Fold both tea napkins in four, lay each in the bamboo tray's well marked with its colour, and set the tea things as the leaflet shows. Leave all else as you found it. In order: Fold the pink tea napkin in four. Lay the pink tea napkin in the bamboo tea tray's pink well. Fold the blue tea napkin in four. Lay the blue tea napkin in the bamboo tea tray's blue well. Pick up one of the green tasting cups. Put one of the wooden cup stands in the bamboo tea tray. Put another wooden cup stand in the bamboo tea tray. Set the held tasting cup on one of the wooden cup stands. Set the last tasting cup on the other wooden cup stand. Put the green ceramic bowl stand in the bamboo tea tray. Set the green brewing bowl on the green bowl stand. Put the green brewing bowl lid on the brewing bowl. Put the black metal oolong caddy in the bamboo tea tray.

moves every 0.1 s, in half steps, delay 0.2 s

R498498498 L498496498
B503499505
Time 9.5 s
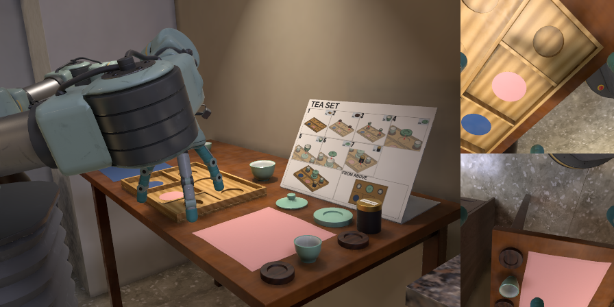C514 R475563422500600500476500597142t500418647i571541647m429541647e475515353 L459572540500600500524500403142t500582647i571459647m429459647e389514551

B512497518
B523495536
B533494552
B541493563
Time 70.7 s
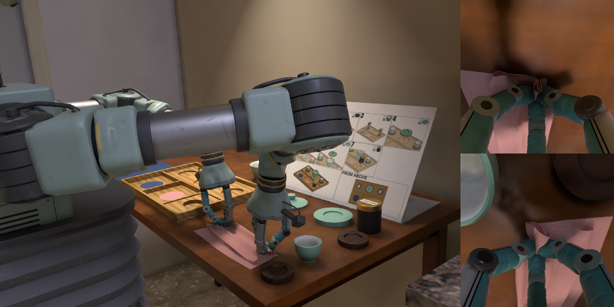C514 R511608460489598518401490492002t500490647i508505647m493503649e523524385 L489608500512598483545510589002t500508647i508494647m493495649e421536544

R500508492 L492508504
hold
hold
hold
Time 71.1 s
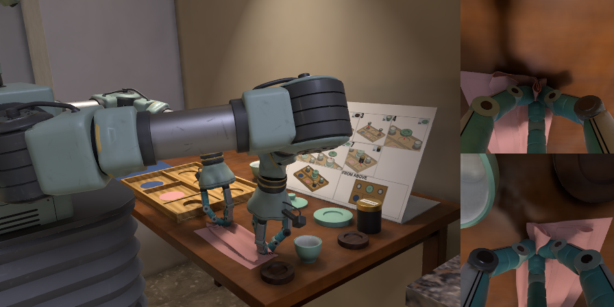C514 R511608460489598518401490492002t500491647i507505647m493503649e523525384 L488608501513598483545510589002t500508647i508494647m493495649e421537545

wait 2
R498500494 L494502502
R498494494 L492494502
R496482494 L492482502
R494470494 L490470499
R490462493 L488460497
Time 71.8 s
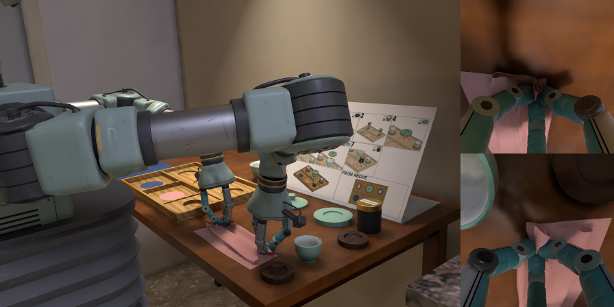C514 R511608460488598518401489492001t500490647i507505647m493503649e523524384 L488608501512598483545510589002t500508648i508494647m493495649e421536545

R488458493 L486458495
R488460493 L484458493
R489460491 L485458491
R487462491 L481460491
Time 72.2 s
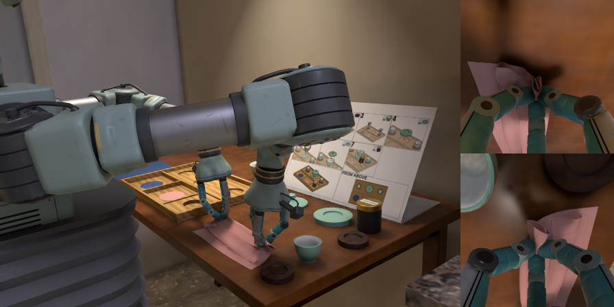C514 R510602459488598518401489492001t500490647i507505647m493503649e523521383 L487603500512598483545510589002t500508648i508494647m493495649e420533545

R485460489e496472496 L479460491
R485460489 L477462491
R485462489 L477460491
R485464491 L477462491
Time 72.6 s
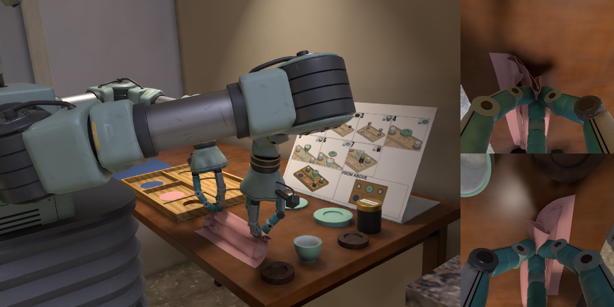C514 R508596458488598518401490492001t500490647i507505647m493503649e522517381 L484596498512598483545510589002t500508648i508494647m493495649e418529546

R485464491 L479464489
R485462491 L479464489
R483462489 L477464489
R483462489 L475466488
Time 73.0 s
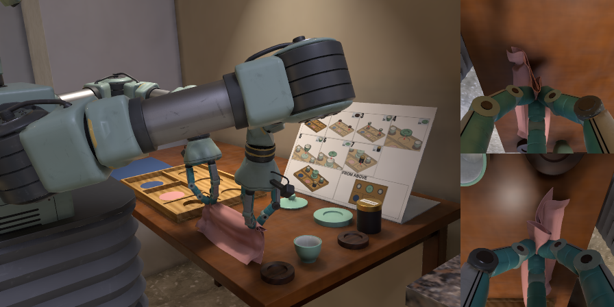C514 R505591457488598518401490493001t500490647i507505647m493503649e522513380 L481590496512598483545510589002t500508648i508494647m493495649e417526547

R481464487 L477466487
R483468489 L479468487
R485472489 L479472489
R487478491 L483478491
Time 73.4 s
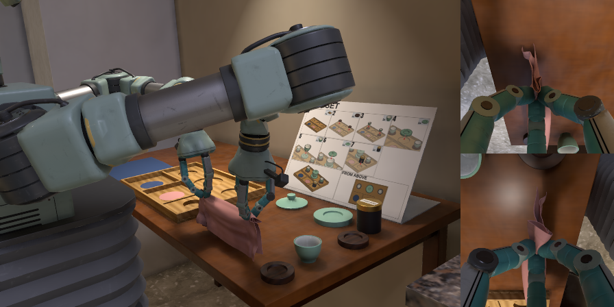C514 R503585455488598518401490492001t500490647i507505647m493503649e521509378 L477585494512598483545510589002t500508648i508494647m493495649e415523548

R488484493 L486482493
R492488496
hold
L496496500
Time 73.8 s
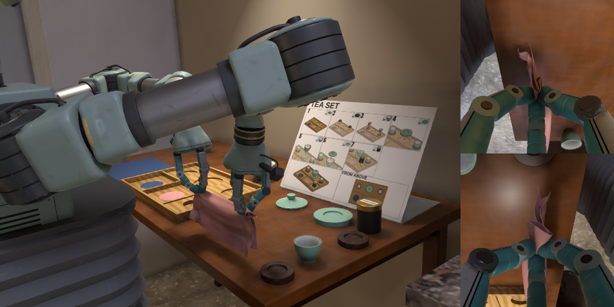C514 R501582454488598517401490493001t500490647i507505647m493503649e520507376 L475582493512598483545510589002t500508648i508494647m493495649e414521548

hold
hold
hold
hold
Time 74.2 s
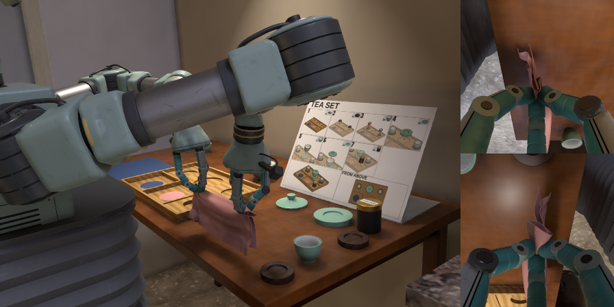C514 R501581454488598517401489493001t500490647i507505647m493503649e520507376 L475581493512598483545510589002t500508648i508494647m493495649e414520548

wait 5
R502504500 L500504502
R506510502 L504510504
R510520507 L508518508
R513524509 L511524511
R515528509 L515528513
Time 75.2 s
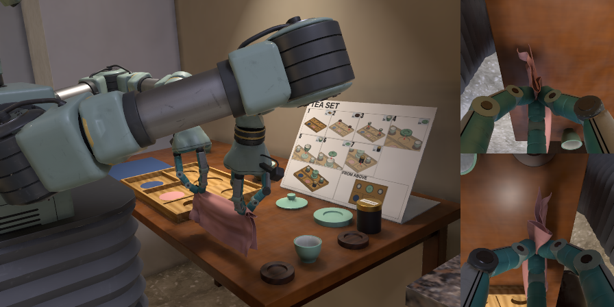C514 R501582454488598517401489493001t500490647i507505647m493503649e520507376 L475583493512598483545510589002t500508648i508494647m493495649e414521548

R517528509 L515528513
R517526511 L517528513
R519526511 L517526513
R519526511 L519526515
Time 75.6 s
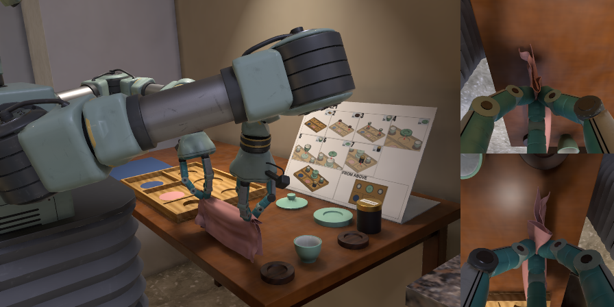C514 R504587456488598517401489492001t500490647i507505647m493503649e521510378 L478587495512598483545510589002t500508648i508494647m493495649e415523548

R521526511 L519526515
R521524511 L519524515
R521524513 L519524515
R521524513 L521522515
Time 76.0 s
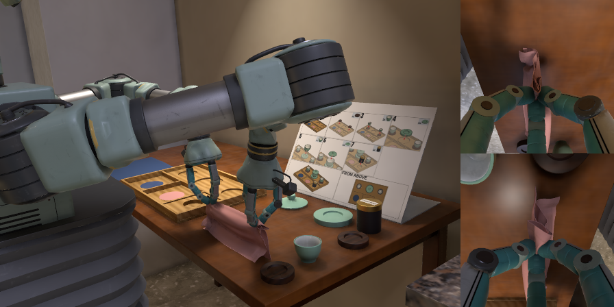C514 R507591458488598517401489493001t500490647i507505647m493503649e522513380 L481592497512598483545510589002t500508648i508494647m493495649e417526547

R521524513 L521522515
R521524513 L521522515
R521522513 L521522515
R523522513 L521522515
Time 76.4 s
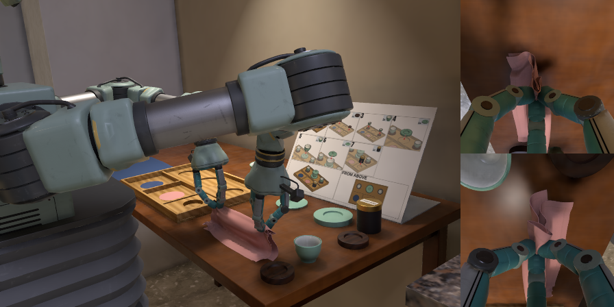C514 R511596461488598517401489492001t500490647i507505647m493503649e522516383 L485596500512598483545510589002t500508648i508494647m493495649e418529546

R523522513 L521522517
R523522515 L521522517
R523522515 L521520517
R523522515 L521520517
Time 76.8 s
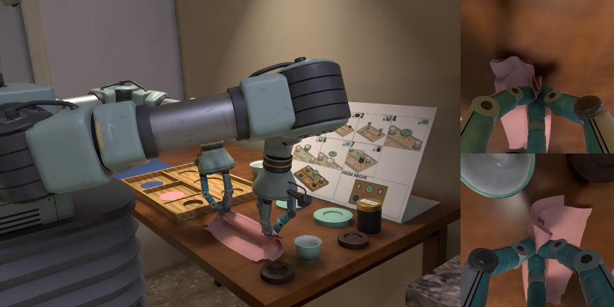C514 R515600463488598517401489492001t500490647i507505647m493503649e522519386 L489600503512598483545510589002t500508648i508494647m493495649e420531545

R525520516 L523518517
R525518516 L523518517
R525516514 L525516518
R525514514 L523514517
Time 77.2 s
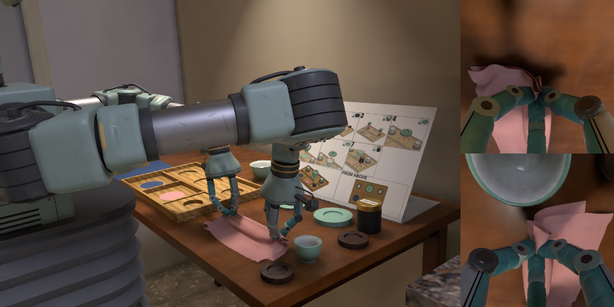C514 R519604466488598517401489492001t500490647i507505647m493503649e522522389 L493603505512598483545510589002t500508648i508494647m493495649e422533544

R523510511 L521510515
R517508509 L515508513
R512504507 L511504509
R506502504
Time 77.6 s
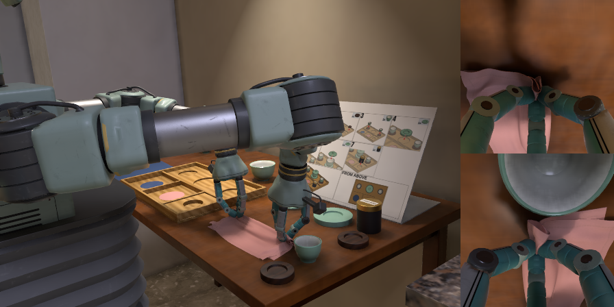C514 R523606469488598517401489493001t500490647i507505647m493503649e522525392 L497606508512598483545510589002t500508648i508494647m493495649e425535542

hold
hold
hold
R498502498 L498504500
R498506498 L498506500
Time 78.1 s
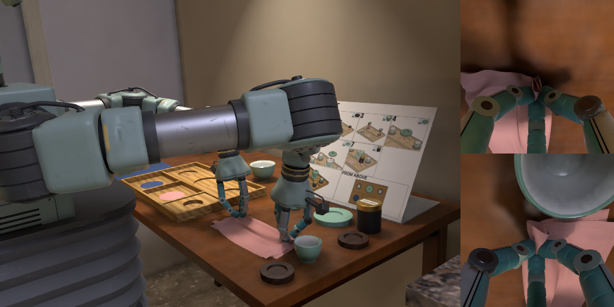C514 R525607470488598517401489493001t500490647i507505647m493503649e522526393 L499607509512598483545510589002t500508648i508494647m493495649e426536541

R498508498 L498510500
R500508498 L496510500
hold
hold
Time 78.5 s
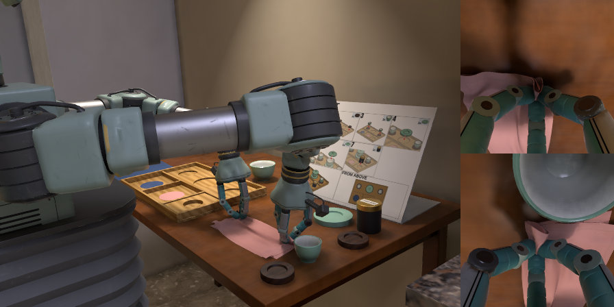C514 R525608470488598517401489493001t500490647i507505647m493503649e522526394 L499608509512598483545510589002t500508648i508494647m493495649e426536541

R498502498
L498502502
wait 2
R498502500t500508496i491494494m514493491 L498502498t500492495i490507494m512508492
R496502502t500502498i497497497m506497495 L500502496t500498497i496504496m505504495
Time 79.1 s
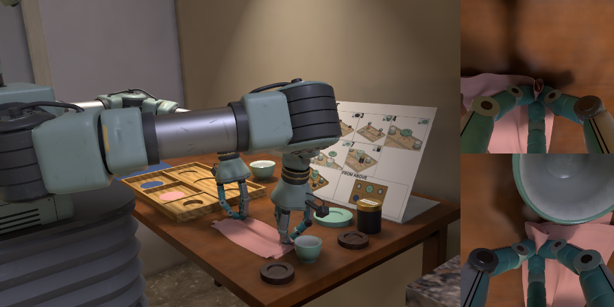C514 R525608470488598518401489493001t500490647i507505647m493503649e522527394 L499608509512598483545510589002t500508647i508494647m493495649e426537541

Rt500496499i504501499m497503497 Lt500505499i503500499m497499498
Rt500494500i506503500m494504498 Lt500507499i506498499m494497498
Rt500494500i507503500m493505498 Lt500507500i506498500m493496499
Rt500494501i506503501 Lt500506501i506498501
Ri505502501m498502500 Lt500505501m498499500
